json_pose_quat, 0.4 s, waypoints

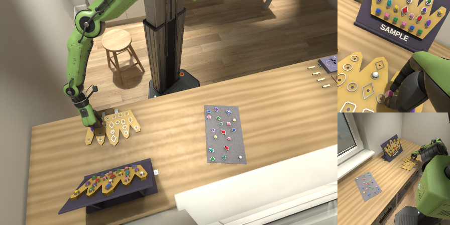R 101 -690 55, 8 15 -99, 82 -57 -2, 4, tips 16 33 124, 16 60 126, 7 44 67, -10 41 60. Base. Camera 579 -661 882, -29 30 -91, 71 71 0
{"arm": {"position": [0.101, -0.690, 0.055], "rotation": [0.046, -0.882, -0.463, -0.069], "gripper": 0.004, "thumb": [0.016, 0.033, 0.124], "index": [0.016, 0.060, 0.126], "middle": [0.007, 0.044, 0.067], "ring": [-0.010, 0.041, 0.060]}, "base": [0.000, 0.000, 0.000]}

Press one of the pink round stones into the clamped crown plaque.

{"arm": {"position": [0.102, -0.688, 0.052], "rotation": [0.046, -0.882, -0.463, -0.070], "gripper": 0.000, "thumb": [0.015, 0.037, 0.123], "index": [0.016, 0.055, 0.124], "middle": [0.007, 0.044, 0.068]}}
